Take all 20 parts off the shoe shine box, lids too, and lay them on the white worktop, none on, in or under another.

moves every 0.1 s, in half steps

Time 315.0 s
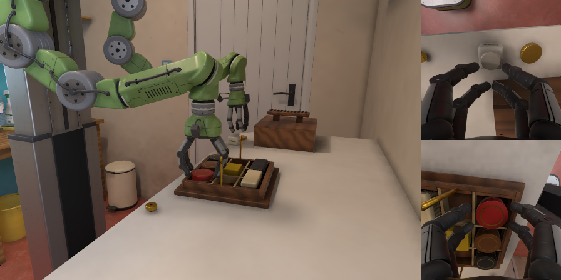C516 R494571431501600500402500518062t519461647i518539647m482538646r482461647e418520437 L528566540509599495546500589035t518524647i518473646m482492646r482510646e448522533

R496502500 L496418491500502500500t500512499i500488500m500478500r500522500
L495434483503512503500t500515499i500484500m500473500r500525500
L495458476504524505500t500514500i500484500m500476500r500522500
L494476470504532505500t500508500i500491500m500485500
R497500499 L492484464504536505500t500502500i500497500
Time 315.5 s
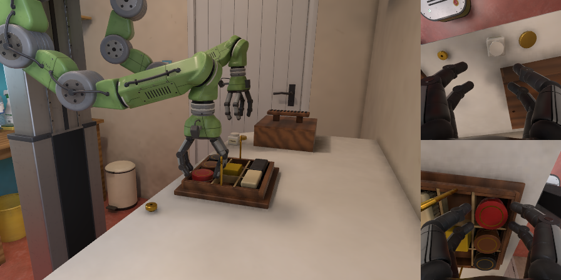C516 R494571431501600500402501518062t519461647i518539647m482538646r482461647e418520437 L528553535506600496561499579073t518543647i518454647m482461647r482539647e451515532

L491488463504536505500t500498500i500502500
L491488458504534505500i500503500
L491488456504534505500i500504500r500501500
L491488456502534506500
L489490457502534504500
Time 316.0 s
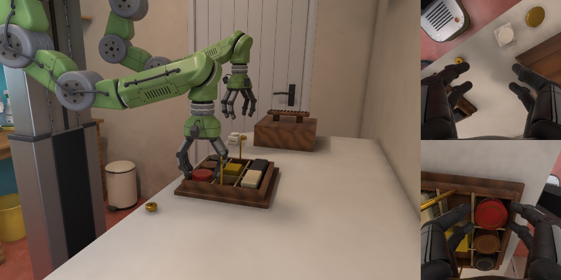C516 R494571431501600500402501518062t519461647i518539647m482538646r482461647e418520437 L526550524501600499583500555067t518541647i518458647m482460647r482541646e452510529

L489492461503534503500
L490492465503534501500
L491494467500534500500
L491496467498534501500
L492500469498534501500
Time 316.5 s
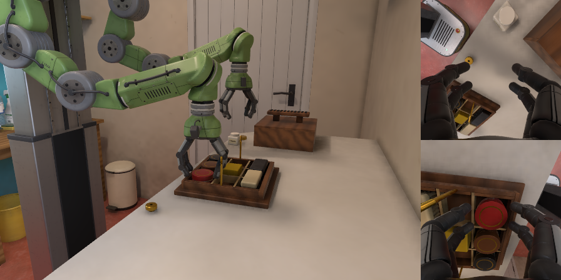C516 R494571431501600500402501518062t519461647i518539647m482538646r482461647e418520437 L524549514499600500596501526066t518541647i518458647m482460647r482541646e451508527

L493500468500536500500
L494500470500536500500
L494500470500534500500
L493500468499534498500
L493500468499534498500
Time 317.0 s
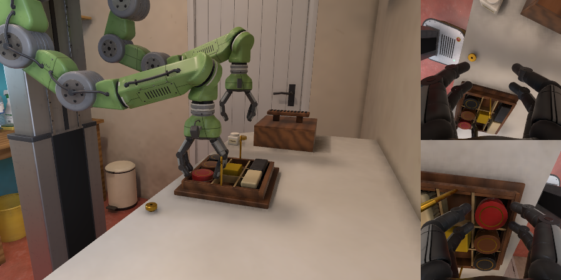C516 R494571431501600500402501518062t519461647i518539647m482538646r482461647e418520437 L523550506500600501600500494066t518541647i518458647m482460647r482541646e451507525

L492500471500534500500
L492500475500530500500
L493500477498526501500
L493500483498520501500
L495500489499514498500
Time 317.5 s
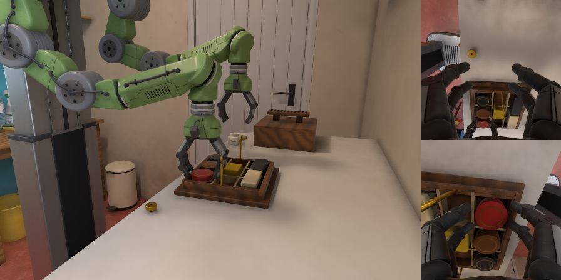C516 R494571431501600500402501518062t519461647i518539647m482538646r482461647e418520437 L522550500499600500595501470066t518541647i518458647m482460647r482541646e451506523

hold
hold
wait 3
R500500500
hold
R498502501
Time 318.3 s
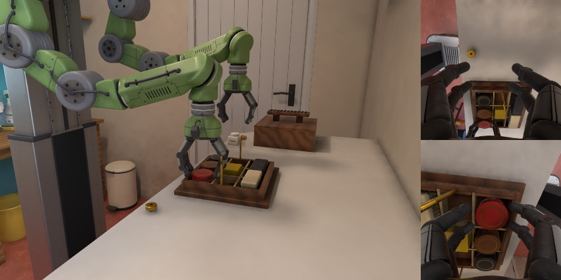C516 R494571431501600500402501518062t519461647i518539647m482538646r482461647e418520437 L522550500500600500595500469066t518541647i518458647m482460647r482541646e451506523

R496502502
R496502502
R496502502
R497502499
R497502499
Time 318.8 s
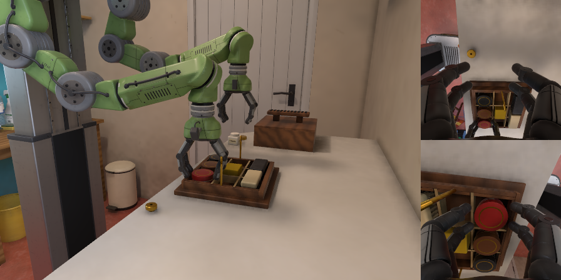C516 R494572431501600500402501518062t519461647i518539647m482538646r482461647e418520437 L522550500500600500595500469066t518541647i518458647m482460647r482541646e451506523

R497502499
R498498501
hold
hold
R497500499
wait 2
Rt500501500i500499500m500499500r500501500
Rt500505500i500495500m500495500r500505500
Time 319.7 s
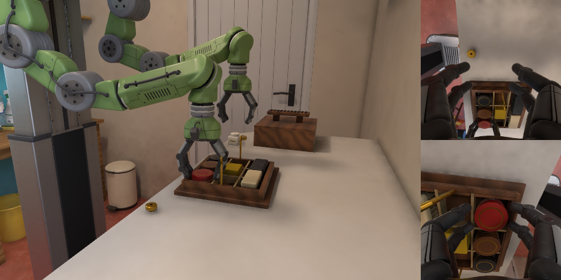C516 R494572431501600500402501518061t519461647i518539647m482538646r482461647e418520437 L522550500500600500595500469066t518541647i518458647m482460647r482541646e451506523

hold
Rt500505500i500495500m500495500r500505500
Rt500505500i500495500m500495500r500505500
Rt500505500i500495500m500495500r500505500
Rt500506500i500495500m500495500r500505500
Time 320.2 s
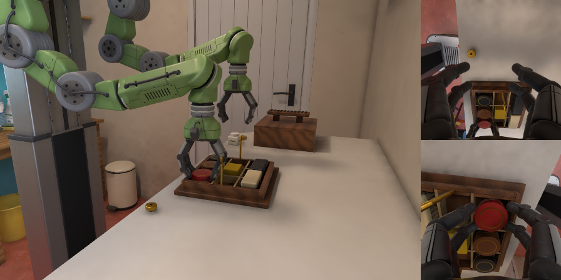C516 R494572431500600500402500518046t519470647i518532647m482532647r482469647e418520437 L522550500500600500595500469066t518541647i518458647m482460647r482541646e451506523

Rt500506500i500495500m500501500r500501500
Rt500500499i500494500
Rt500502499i500498499m500497499r500503499
Rt500508498i500491498m500488498r500511498
Rt500514496i500484495m500481495r500519495
Rt500516496i500479494m500478495r500522494
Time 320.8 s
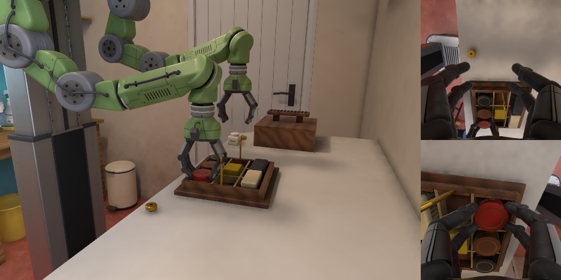C516 R494572431501600500402501518040t519473646i518529646m482531646r482471647e418520437 L522550500500600500595500469066t518541647i518458647m482460647r482541646e451506523

Rm500479494r500520494
hold
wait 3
R498496501
R498492501
R498488501
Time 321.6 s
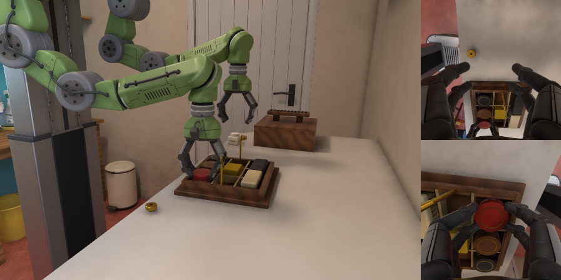C516 R494572431501600500402501518039t519474647i518529646m482530646r482472646e418520437 L522550500500600500595500469066t518541647i518458647m482460647r482541646e451506523

R498488501
R497488499
R496486500
hold
hold
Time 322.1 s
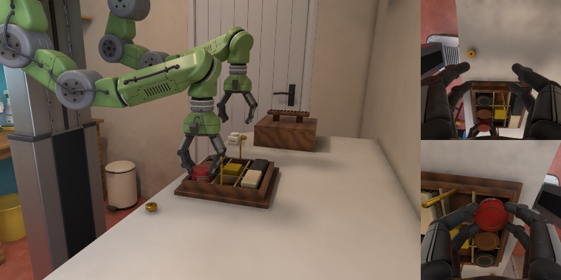C516 R494569431501600500402501518039t519474647i518529646m482530646r482472646e418519437 L522550500500600500595500469066t518541647i518458647m482460647r482541646e451506523

hold
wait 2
R498486501 L509504501502506495500t500506500i500495500m500494500r500506500
R499474503 L522510502504514488500t500509500i500491500m500490500r500510500
R499464503 L538512504505520481500t500508500
R498460501 L550512506506524474500
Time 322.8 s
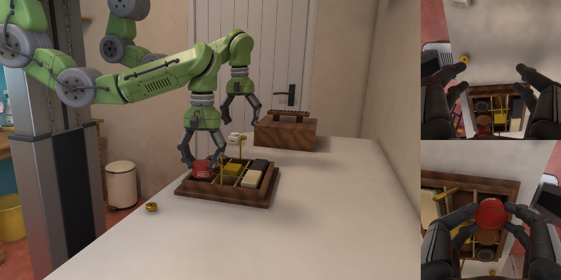C516 R494565431501600500402501518039t519474647i518529646m482530646r482472646e418518437 L526552500506600502592496462079t518548647i518452647m482453647r482548647e451508523

R498456501 L559510502507524469500
R498456501 L562508498506522467500
R500454500 L564502498505518465500
R504456498 L564498498506516463500
R510460498500506500500 L563490500508516462500
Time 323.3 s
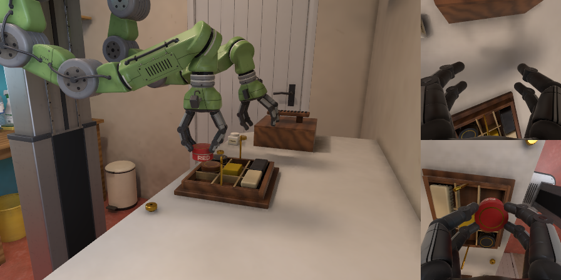C516 R494553431501600500402501518039t519474647i518528646m482530646r482472646e420512437 L546553500536593505578473443084t518550647i518450647m482450647r482550646e452514522

R518464497500512500500 L562484503508514462500
R527470498500522500500e533470497 L561478505508512462500
R533478497500530500500 L559474506510512461500
R538484497500534500500 L556472505511510463500
R538490497500532500500 L550472506511510463500
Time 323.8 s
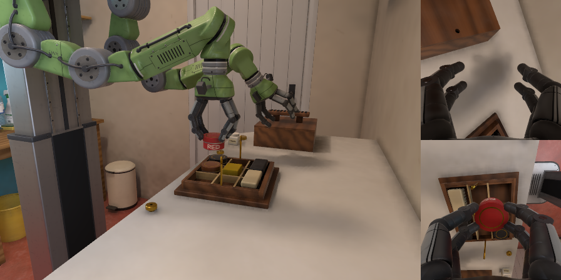C516 R501546431501600500407501536039t519474647i518528646m482530646r482472646e429506436 L561548501562578506561457433084t518550647i518450647m482450647r482550646e451518522

R540486499500532500500 L544468506513512462500
R539484499500532500500 L538468508513512462500
R538484502499534498500 L533464508513512462500
R536490505499534498500 L528462506513512464500
R536492509499534498500 L524464501513514464500
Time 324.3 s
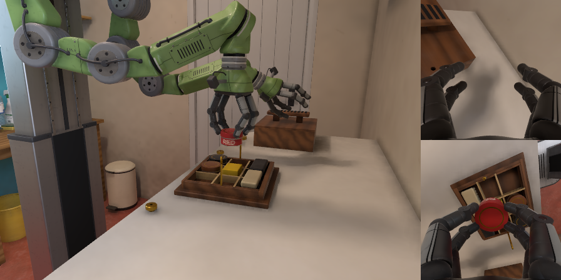C516 R514543431500600500424500565039t519474647i518528646m482530646r482472646e440503436 L574538503586551506535450421084t518550647i518450647m482450647r482550646e448522524

R534492510499534498500i501480494m501480495r501519494 L522466495514514466500
R533494512499534498500 L517466493514516466500
R534498514501534497500i501480494m501480495r501519494 L511468489514518466500
R535500516501536497500i501480494m501480495r501519494 L504470483513520469500
R534498519499534498500i501480494m501480495r501519494 L500468478511522469500
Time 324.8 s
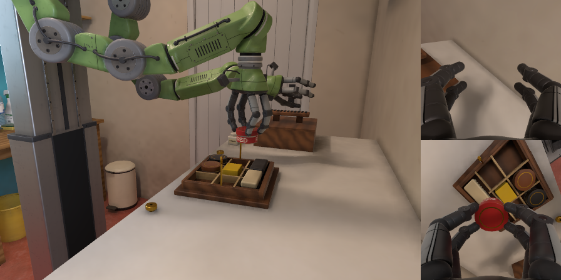C516 R524543434500600500449500586039t519474647i518528646m482530646r482472646e449501437 L579529500597523497508454411084t518550647i518450647m482450647r482550646e445525525

R529496518499530498500i501480494m501480495r501519494 L494470474511524469500
R524496516502526499500i501480494m501480495r501519494 L488474470510524472500
R513498510502518499500i501480494m501480495r501519494 L487480473506520478500
R504498505499508498500t499514496i501480494m501480495r501519494 L487486479505516485500e493488503
R501498502499504498500i501480494m502480495r502519494 L489488483504512488500e497464503
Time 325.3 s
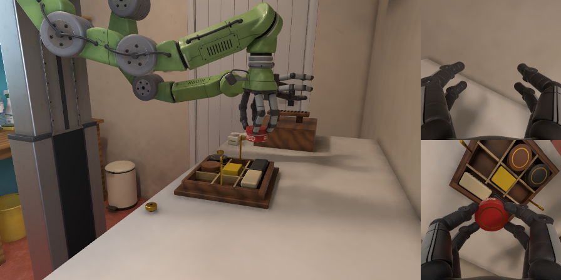C516 R530543438500600499467501594039t519474647i518528646m482530646r482472646e454499439 L577523493598503479482463409084t518550647i518450647m482450647r482550646e441525527

R503496503499504498500i502480494m502480495r502519494 L490490487504510488500e503432501
R501498502500504500500i502480494m502480495r502519494 L488486486505512487500
Ri502480494m502480495r502519494 L480482482507518484500
R497498499i502480494m502480495r502519494 L475480476506522482500
Ri502480494m502480495r502519494 L466482471508526482500
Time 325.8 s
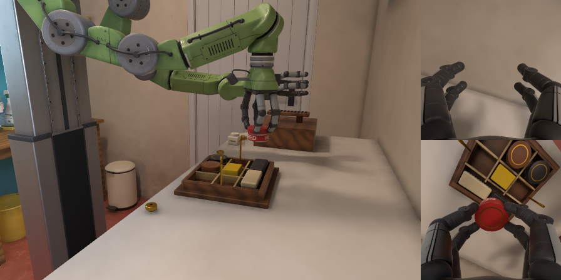C516 R531543439500600499469501595039t519474647i518528646m482530646r482472646e455498439 L573519488594492466465470411084t518550647i518450647m482450647r482550646e441507527

Ri502480494m502480495r502519494 L459482469509530481500e496490506
Ri502480494m502480495r502519494 L455490469510534483500e494506507
Ri502480494m502480495r502519494 L450498467511536485500e494514507
Ri502480494m502480495r502519494 L445508466514536488500e492516506
Ri502480494m502480495r502519494 L440518464516536491500
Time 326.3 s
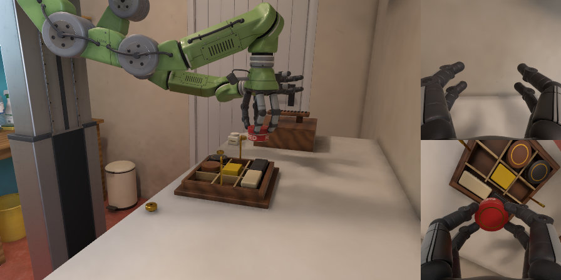C516 R531543438500600499469501595039t519474647i518528646m482530646r482472646e455499439 L561517479578485439437486424084t518550647i518450647m482450647r482551646e439507529

Ri502480494m502480495r502519494 L437526463516536496500
Ri502480494m502480495r502519494 L434532465516536498500
Ri502480494m502480495r502519494 L497498499500500500500
Ri502480494m502480495r502519494
Ri502480494m502480495r502519494
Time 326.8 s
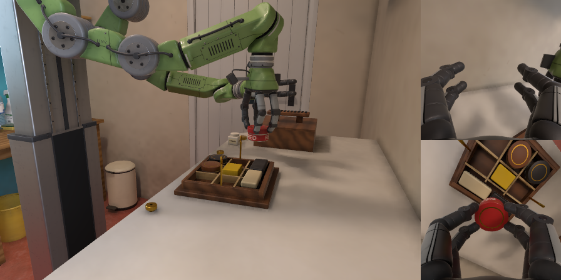C516 R531543438500600499469501595039t519474647i518528646m482530646r482472646e456499439 L554520474569488428427491432084t518550647i518450647m482450647r482551646e437507529

Ri502480494m502480495r502519494
Ri502480494m502480495r502519494
Ri502480494m502480495r502519494
R500498494i502480494m502480495r502519494 L491500493502504499500
R507498484i502480494m502480495r502519494 L484506483504508498500
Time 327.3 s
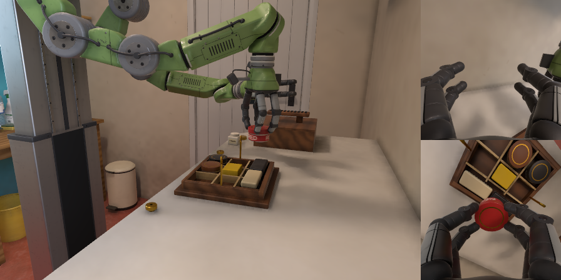C516 R531543438500600499469501595039t519474647i518528646m482530646r482472646e456499439 L553521473568489427426492433084t518550647i518450647m482450647r482551646e437507529

R515498472i502480494m502480495r502519494 L477512470506514500500
R519498462i502480494m502480495r502519494 L468518459511520500500
R519498457i502480494m502480495r502519494 L464522454512522502500
R521498457i502480494m502480495r502519494 L462524455514524503500
R520498459i502480494m502480495r502519494 L460528460514524503500
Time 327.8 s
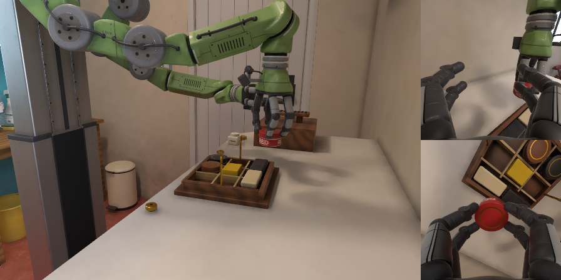C516 R537543428499600499469500595039t519474647i518528646m482530646r482472646e461494434 L545527462553497415415497447084t518550647i518450647m482450647r482551646e439507529

R518498465i502480494m502480495r502519495 L460530465514522503500
R513498473i502480494m502480495r502519495 L460534467515522505500
R507498480i502480494m502480495r502519494e508488493 L460534467517522504500e509516496
R502498488i502480494m502480495r502519494 L462532470517520504500
Ri502480494m502480495r502519494 L465530478515518505500
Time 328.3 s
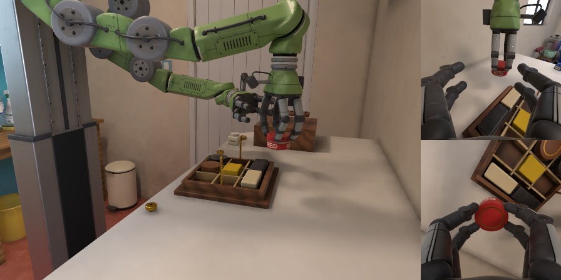C516 R541543422500600499469500595039t519474647i518528646m482530646r482472646e464490431 L535537453536511408407500463084t518550647i518450647m482450647r482551646e439509528

Ri502480494m502480495r502519494 L472522484512514504500
R496498502499500498500i502480494m502480495r502519494 L478518489508510503500
Ri502480494m503480495r503519494 L484512493505506502500
Ri503480494m503480495r503519494
Ri503480494m503480495r503519494
Ri503480494m503480495r503519494
Ri503480494m503480495r503519494
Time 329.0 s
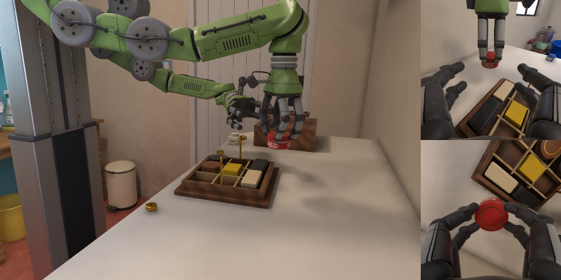C516 R541543422501600499469501595039t519474647i518528646m482530646r482472646e464490431 L531541451530517406405499470084t518550647i518450647m482450647r482551646e440508528

Ri503480494m503480495r503519494 L500498494
Ri503480494m503480495r503519494 L503500486
Ri503480494m503480495r503519494 L505500476
Rt498514496i503480494m503480495r503519494 L507500469
Ri503480494m503480495r503519494 L507500465
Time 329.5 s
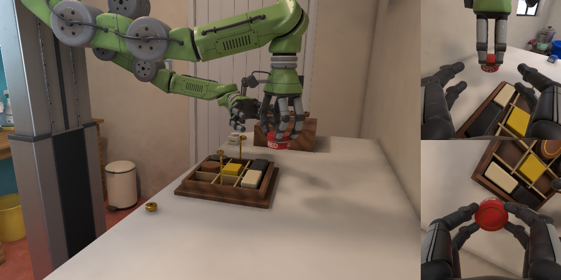C516 R541543422501600499469501595039t519474647i518528646m482530646r482472646e464490431 L533541445530517406405499470084t518550647i518450647m482450647r482551646e443509526

Ri503480494m503480495r503519494 L507504465
Ri503480493m503480494r503519494 L507506465
R496498500i503480493m503480494r503519494 L505504465
Ri503480494m503480494r503519494 L506504467
Ri503480494m503480494r503519494 L506504467
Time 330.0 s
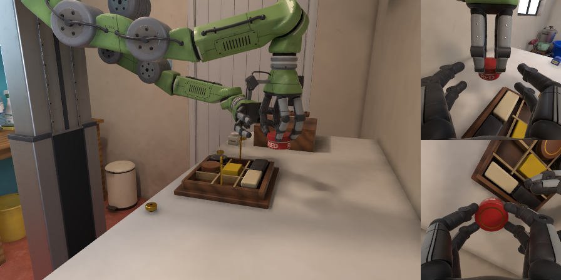C516 R541543422501600499469501595038t518474647i518528646m482530646r482472646e464491431 L536543436530517406405499470084t518550647i518450647m482450647r482551646e448510523

Ri503480494m503480494r503519494 L508502467
Ri503480494m503480494r503519494 L509504468
Ri503480494m503480494r503519494 L510504468
Ri503480494m503480494r503519494 L510504466
Ri503480494m503480494r503519494 L506506467
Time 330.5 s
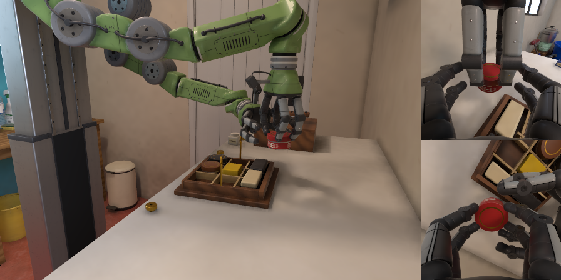C516 R541543422501600499469501595039t518474647i518528646m482530646r482472646e464491431 L539544427530517406405499470084t518550647i518450647m482450647r482551646e453510519

Ri503480494m503480494r503519494 L503504471
Ri503480494m503480494r503519494 L502500478
Ri503480494m503480494r503519494 L502500484
Ri503480494m503480494r503519494 L499502492
Ri503480494m503480494r503519494 L498498496
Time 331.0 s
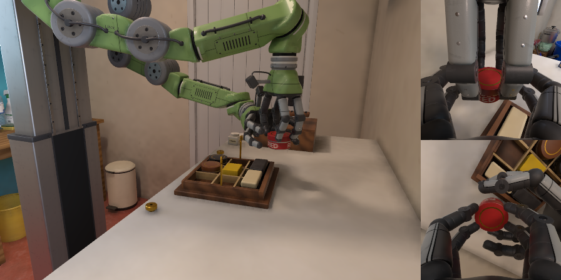C516 R541543422501600499469501595039t518474647i518528646m482530646r482472646e464491431 L540545422530517406405499470084t518550647i518450647m482450647r482551646e456511516

Ri502480494m503480494r503519494
Ri502480494m502480494r502519494
Ri502480494m502480494r502519494
Ri502480494m502480494r502519494
Rt500518494i502475492m502474492r502524492
Rt500524491i502466487m502466487r502533487 L500498504
Rt499525490i502465486m502464486r502534486 L500498506
Ri502465486m502465486r502535485
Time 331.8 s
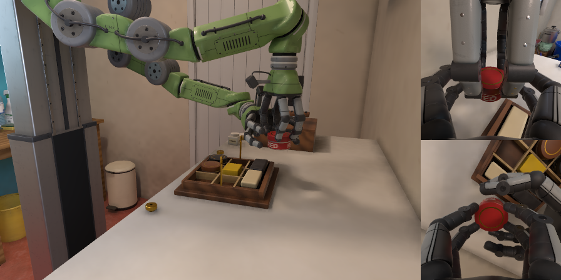C516 R541543422501600499469501595037t519474646i518527646m482529646r482472646e464491431 L540545423530517406405499469084t518550647i518450647m482450647r482551646e456511516

Rt499525490i502466486m502465486r502535485 L496498502
Ri502466486m502465486r502535485
Ri502465486m502465486r502535485
Ri502465485m502465486r502535485
Ri502465485m502465486r502535485
Ri502465485m502465486r502535485
Ri502465486m502465486r502535485
Ri502465486m502465486r502535485
Ri502465485m502465486r502535485
Ri502465485m502465486r502535485
Ri502465485m502465486r502535485 Lm500501500r500499500
Ri502465486m502465486r502535485 Lm500514500r500486500
Ri502465486m502465486r502535485 Lm500511502r500490502
Ri502465485m502465486r502535485 Lm500509502r500491502
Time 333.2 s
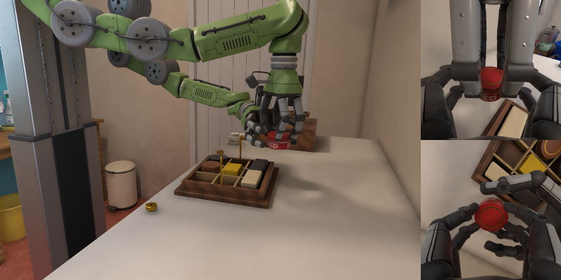C516 R541543422501600499469501595037t519474646i518528646m482529646r482473646e464491431 L540545423530517406405499470084t518550647i518450647m482457647r482544647e456511516

Ri502465485m503465486r502535485 Lm500509501r500492501
Ri503465485m503465486r503535485 Lm500510500r500490500
Ri503465486m503465486r503535485 Lm500511500r500490500
Ri503465486m503465486r503535485 Lm500510500r500490500
R496496502i503465485m503465486r503535485 Lm500511499r500491500
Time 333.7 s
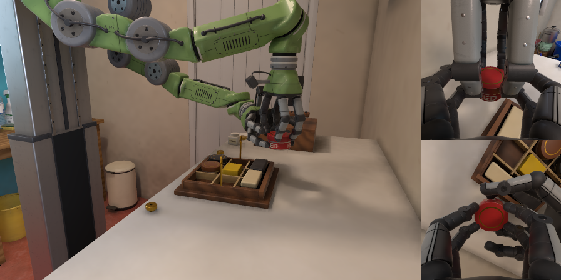C516 R541543422500600499469501595037t519474646i518528646m482529646r482473646e464491431 L540545423530517406405499469085t518551647i518450647m482467649r482532649e456511516

Ri503465485m503465486r503535485 Lr500490500
Ri503465486m503465486r503535485 Lr500490499
Ri503466486m503465486r503535485
Ri503465486m503465486r503535485
Ri503465486m503465486r503535485
Ri503465486m503465486r503535485
Ri503465485m503465486r503535485
Ri503465485m503465486r503535485
Ri503466485m503465486r503535485
Ri503466486m503465486r503535485
Ri503466486m503465486r503535485
Ri503465485m503465486r503535485
Ri503465485m503465486r503535485
Ri503465486m503465486r503535485
Ri503466486m503465486r503535485
Ri503466486m503465486r503535485
Ri503465485m503465486r503535485
Ri503465485m503465486r503535485
Ri503466486m503465486r503535485
Ri503466486m503465486r503535485
Ri503465486m503465486r503535485
Rt498525490i503465486m503465486r503535485
Ri503465486m503465486r503535485 Lm500507498r500493498
Ri503466485m503465486r503535485 Lm500520497r500479497
Ri503466485m503465486r503535485
Ri503466486m503465486r503535485
Ri503466486m503465486r503535485 Lm500521497
Ri503466486m503465486r503535485
Ri503466486m503465486r503535485
Ri503466486m503465486r503535485
Ri503466486m503465486r503535485
Ri503466486m503465486r503535485
Ri503466486m503465486r503535485
Ri503466486m503465486r503535485
Ri503466486m503465486r503535485
Ri503466486m503465486r503535485
Ri503466486m503465486r503535485
R494494502i503466486m503465486r503535485
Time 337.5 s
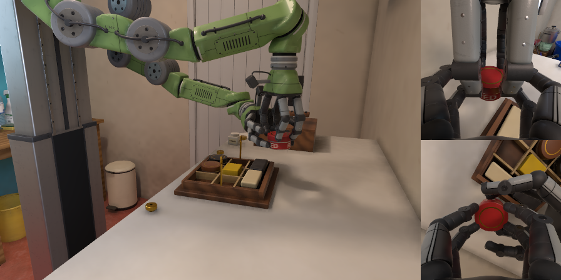C516 R541543422501600499469501595037t519474646i518527646m482529646r482472646e464491431 L540545423530517406405499470085t518551647i518450647m482467650r482531650e456511516

R494492502i503466486m503465486r503535485
R494490502i503466486m503465486r503535485
R494490502i503466486m503465486r503535485
R497490503i503466486m503465486r503535485
R497488503i503466486m503465486r503535485
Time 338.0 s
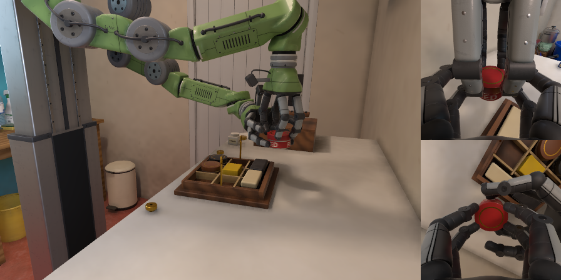C516 R540542422501600499469501595037t519474646i518527646m482529646r482472646e464491431 L540545423530517406405500470085t518551647i518450647m482467650r482531651e456510516

R499488503i503466486m503465486r503535485
R498492501i503466486m503465486r503535485
R496494500i503466486m503465486r503535485
R494492500i503466486m503465486r503535485
R494490502i503466486m503465486r503535485
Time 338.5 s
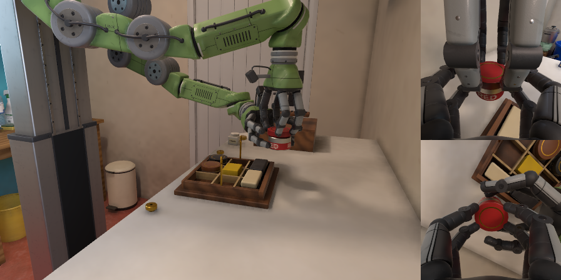C516 R541540422501600499469501595037t519474646i518527646m482529646r482473646e464490431 L540545423530517406405499470085t518550647i518450647m482467650r482531651e456511516

R496488502i503466486m503465486r503535485
R496488500i503466486m503465486r503535485
R496490500i503466486m503465486r503535485
R494490500i503466486m503465486r503535485
R496490500i503466486m503465486r503535485
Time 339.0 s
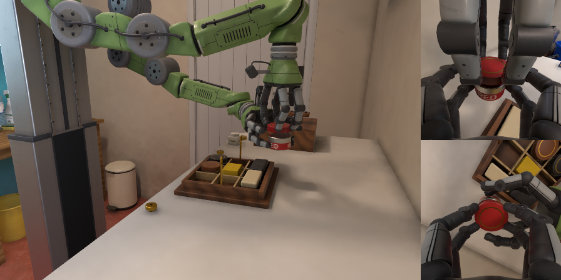C516 R540538422501600499469501595037t519474646i518527646m482529646r482473646e464489431 L540545423530517406405499470085t518550647i518450647m482467650r482531651e456511516

R496494500i503466486m503465486r503535485
Ri503466486m503465486r503535485
Ri503466486m503465486r503535485
Ri503466486m503465486r503535485
Ri503466486m503465486r503535485 L495496509
Ri503466486m503465486r503535485 L492494523
R496486500i503466486m503465486r503535485 L488492539e487494516
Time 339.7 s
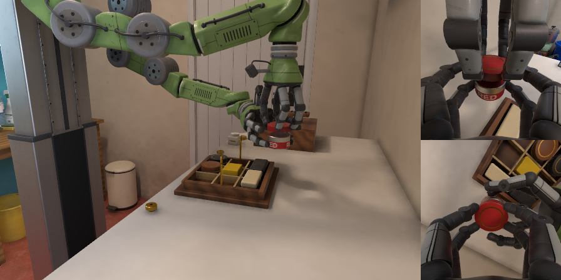C516 R540537422501600499469501595037t519474646i518527646m482529646r482473646e464488431 L540545425530517406405499469085t518550647i518450647m482467650r482531651e455511517

R496466500i503466486m503465486r503535485 L483492553
R481456486500496500500i503466486m503465486r503535485 L491492558500498500500
R462464466500490500500i503466486m503465486r503535485 L509498559503494501500
R448478448500486500500i503466486m503465486r503535485 L531496550503490501500
R439496441501482502500i503466486m503465486r503535485 L545500540503488501500
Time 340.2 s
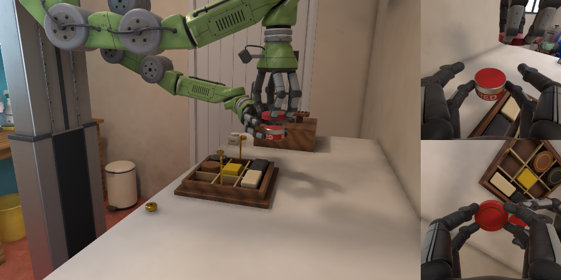C516 R534529416501600499463501593037t519474646i518527646m482529646r482473646e460487428 L541544440534519408406499466085t518550647i518450647m482467650r482531651e451510522

R436506438501480502500i503466486m503465486r503535485 L551504535505486502500
R437508437501480502500i503466486m503465486r503535485 L550504538505486502500
R437508437501480502500i503466486m503465486r503535485 L548504539504486500500
R436508438499480503500i503466486m503465486r503535485 L546506539503486501500
R433510441498480501500i503466486m503465486r503535485 L548504539503486503500
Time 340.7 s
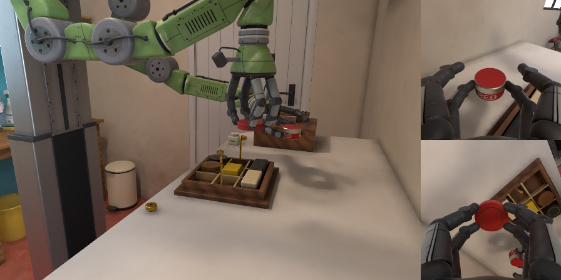C516 R520531401501600500448501586037t519474646i518527646m482529646r482473646e447493421 L554545448543522413410499456085t518550647i518450647m482467650r482531651e456509523

R429512443500480500500i503466486m503465486r503535485 L550502542505486502500
R428518445501480502500i503466486m503465486r503535485 L550502542505486502500
R427524448499482503500i503466485m503465486r503535484 L549506540505486502500
R428526452499482503500i503466485m503465486r503535484e451512492 L547510537505486502500e518498501
R430526455501482502500i503466486m503465486r503535485 L544518534506486504500
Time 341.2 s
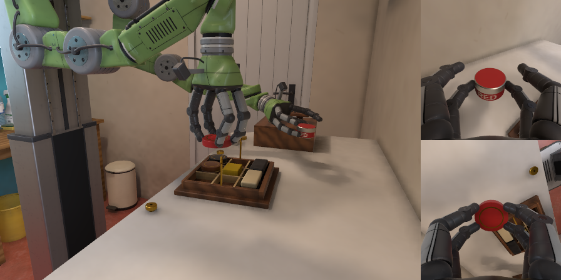C516 R500537385501600499433501574037t519475646i518527646m482529646r482473646e433497418 L569548460554527420417499444085t518550647i518450647m482467650r482531651e463508524

R431526457501484502500i503466485m503465486r503535485 L541528531508486503500
R431530459498484501500i503466485m503465486r503535485 L539534527509486505500
R429530460498484501500i503466485m503465486r503535485 L537540526509486505500e531506496
R427528459500482500500i503466485m503465486r503535485 L534542525509488505500
R427526459501482502500i503466485m503465486r503535485 L526548522507490506500
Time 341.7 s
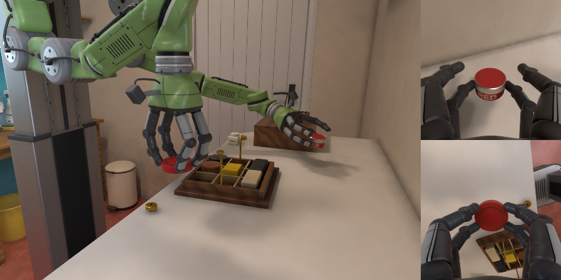C516 R482545374501600500422501563037t519475646i518527646m482529646r482473646e420503417 L580558468561534429424499435085t518550647i518450647m482467650r482531651e471509524

R428526456499484503500i503466485m503465486r503535485 L519550516506492504500
R426530457498484501500i503466485m503465486r503535485 L511554511
R426528457500484500500i503466485m503465486r503535485 L504546505
R429530458500484500500i503466485m503465486r503535485 L499536503
R431532457498484501500i503466485m503465486r503535485 L496526500
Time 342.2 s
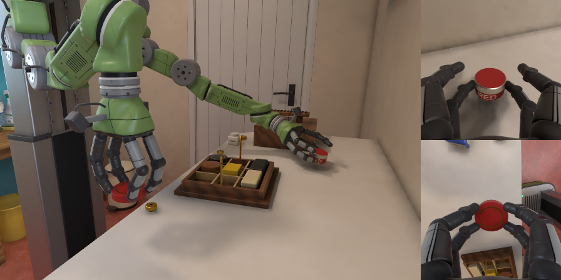C516 R463553362501600500413501550036t519475646i518527646m482529646r482473646e411507417 L584571470562537431426500433085t518550647i518450647m482467650r482531651e477512524

R431536459499482503500i503466486m503465486r503535485 L496514500
R432540461501482502500t501512497i500485495m500484494r500516494
R504496505500502500500
Rt501513495i500484494m500482493r500517493
Rt501516492i500481491m500479490r500520490
